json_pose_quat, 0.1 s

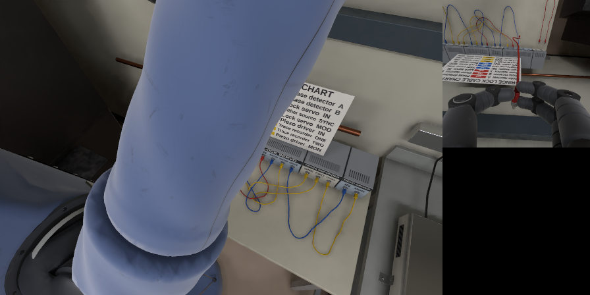R 663 56 650, 29 -1 -96, 0 100 -1, 3, tips 0 -14 158, 15 10 160, -15 12 160. Base. Camera 135 -369 1001, 45 31 -84, 47 -88 -7
{"arm": {"position": [0.663, 0.056, 0.650], "rotation": [0.148, 0.000, 0.989, -0.004], "gripper": 0.003, "thumb": [0.000, -0.014, 0.158], "index": [0.015, 0.010, 0.160], "middle": [-0.015, 0.012, 0.160]}, "base": [0.000, 0.000, 0.000]}

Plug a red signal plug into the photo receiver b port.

{"arm": {"position": [0.666, 0.086, 0.637], "rotation": [0.143, 0.001, 0.990, -0.001], "gripper": 0.000, "thumb": [0.000, 0.002, 0.148], "index": [0.015, -0.002, 0.153], "middle": [-0.015, -0.002, 0.152]}}
